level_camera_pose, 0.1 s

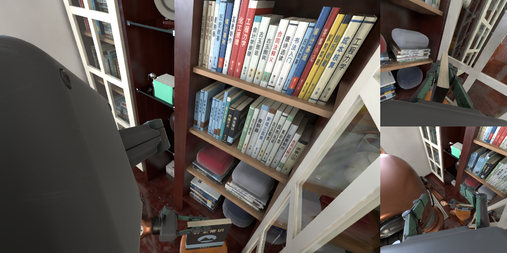R -94 147 135, -20 63 75, 92 -16 37, 100. L 103 753 325, 99 13 11, 11 1 -99, 21. Camera 1421, 3 61 79, 100 -6 0
R476537284480563575592484537100 L526688331599513511511501401021

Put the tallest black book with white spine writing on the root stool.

L526696331598514511511501401000
